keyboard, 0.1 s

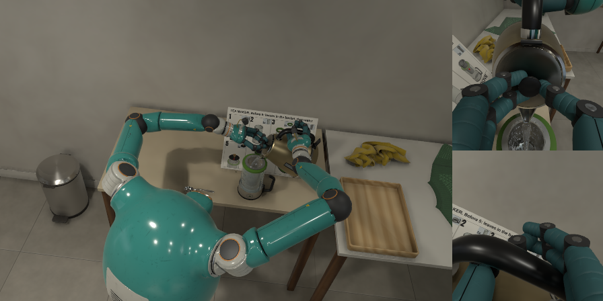R 363 1073 1183, 5 7 100, 87 -49 -1, 0, tips 0 3 141, 12 3 144, -12 5 144. L 238 1154 1155, 94 33 -7, -8 1 -100, 6, tips 0 18 145, 12 -8 146, -12 -2 145. Base. Camera 1469, 5 72 69, 100 -7 0

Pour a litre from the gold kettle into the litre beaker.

R> a2 w1 L> w1 l1 x6
